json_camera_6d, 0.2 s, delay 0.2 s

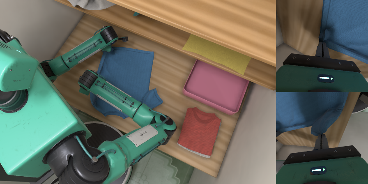R -259 -36 1254, -23 7 97, -35 92 -15, 3. L -184 -266 1402, -21 5 98, -13 99 -8, 3. Base. Camera 1265, -2 -36 -93
{"right": {"position": [-0.259, -0.036, 1.254], "rotation": [0.907, 0.377, 0.189, -0.353, 0.924, -0.148], "gripper": 0.003}, "left": {"position": [-0.184, -0.266, 1.402], "rotation": [0.970, 0.142, 0.197, -0.128, 0.989, -0.078], "gripper": 0.003}, "base": [0.000, 0.000, 0.000]}

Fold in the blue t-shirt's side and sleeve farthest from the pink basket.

{"right": {"position": [-0.206, -0.029, 1.252], "rotation": [0.930, 0.298, 0.217, -0.271, 0.952, -0.145], "gripper": 0.003}, "left": {"position": [-0.159, -0.262, 1.401], "rotation": [0.950, 0.110, 0.291, -0.119, 0.993, 0.013], "gripper": 0.002}, "base": [0.000, 0.000, 0.000]}
